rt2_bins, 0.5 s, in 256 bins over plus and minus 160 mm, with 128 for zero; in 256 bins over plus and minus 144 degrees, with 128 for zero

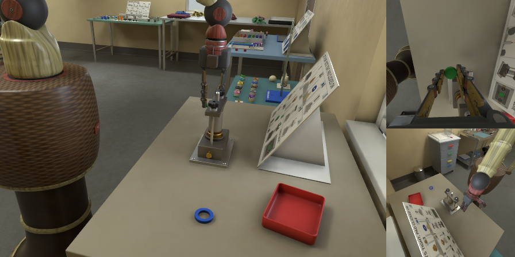R 591 -8 911, -1 0 -100, 96 -28 -1, 33. Base. Camera 495 -913 1263, 4 89 -44, 100 -3 3

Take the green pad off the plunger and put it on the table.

0 151 129 76 128 128 128 217 128 128 128
